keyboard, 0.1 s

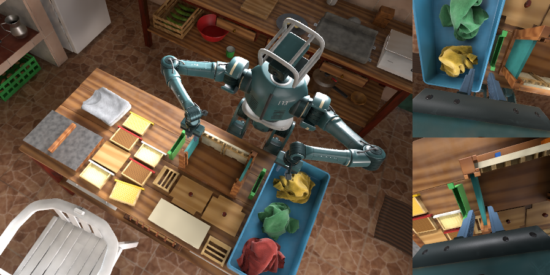R 9 1331 730, 0 100 -1, 87 -1 -49, 30. L 433 1276 536, -1 100 0, -88 -1 48, 30. Base. Camera 1548, 5 88 48, 100 -6 0

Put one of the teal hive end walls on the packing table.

R> f8 z3
